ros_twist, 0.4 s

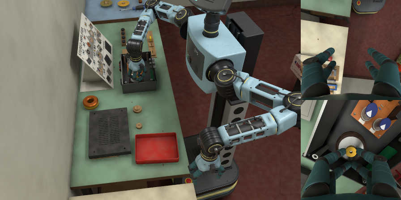R 338 -245 890, 0 0 -100, -89 -45 0, 20, tips 18 -17 130, 19 18 131, -19 7 128, -19 -6 128. L 246 479 1001, 0 0 -100, -100 2 0, 76, tips 19 46 131, 19 -46 131, -19 -46 131, -19 46 132. Base. Camera 561 986 2030, -16 -67 -73, -96 27 -4

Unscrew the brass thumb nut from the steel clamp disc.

right_twist: {linear: {x: -0.001, y: -0.003, z: 0.000}, angular: {x: -0.01, y: 0.00, z: 0.13}}
right_gripper: {position: 0.004}
right_thumb: {thumb_x: 0.000, thumb_y: 0.000, thumb_z: 0.000}
right_index: {index_x: 0.000, index_y: 0.000, index_z: 0.000}
right_middle: {middle_x: 0.000, middle_y: 0.000, middle_z: 0.000}
right_ring: {ring_x: 0.000, ring_y: 0.000, ring_z: 0.000}
left_twist: {linear: {x: 0.000, y: 0.000, z: 0.000}, angular: {x: 0.00, y: 0.00, z: 0.00}}
left_gripper: {position: 0.075}
left_thumb: {thumb_x: 0.000, thumb_y: 0.000, thumb_z: 0.000}
left_index: {index_x: 0.000, index_y: 0.000, index_z: 0.000}
left_middle: {middle_x: 0.000, middle_y: 0.000, middle_z: 0.000}
left_ring: {ring_x: 0.000, ring_y: 0.000, ring_z: 0.000}
cmd_vel: {linear: {x: 0.000, y: 0.000}, angular: {z: 0.000}}
